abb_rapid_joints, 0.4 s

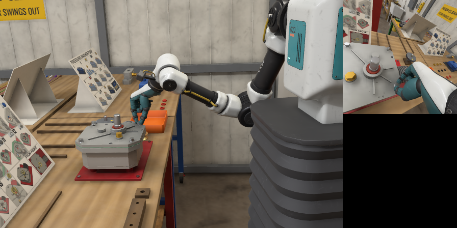R joints 7 22 116 -1 -92 54, 452 -373 1018, 13 11 -99, 67 -74 1, 1, tips 15 35 123, 16 57 126, 7 44 69, -10 40 60, -21 39 54. Torso joints 462. Base. Camera 446 815 1442, -9 -94 -32, -99 11 -4
MoveAbsJ [7.1,22.0,115.8,-1.4,-91.8,54.3], vmax, fine, tool0;
g_MoveTo 0.7;
Set_thumb [15.1,35.0,123.5];
Set_index [15.7,57.3,125.6];
Set_middle [6.6,44.1,68.6];
Set_ring [-9.6,40.2,59.9];
Set_little [-20.9,39.3,54.3];
Set_torso [461.9];
Set_base [0.0,0.0,0.0];

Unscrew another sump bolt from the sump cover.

MoveAbsJ [4.4,32.6,118.5,21.4,-82.2,4.2], vmax, fine, tool0;
g_MoveTo 0.1;
Set_thumb [16.2,49.3,118.7];
Set_index [18.6,39.3,118.6];
Set_middle [6.6,44.1,65.1];
Set_ring [-9.5,41.1,57.4];
Set_little [-20.8,39.8,52.5];
Set_base [-0.1,0.0,0.0];
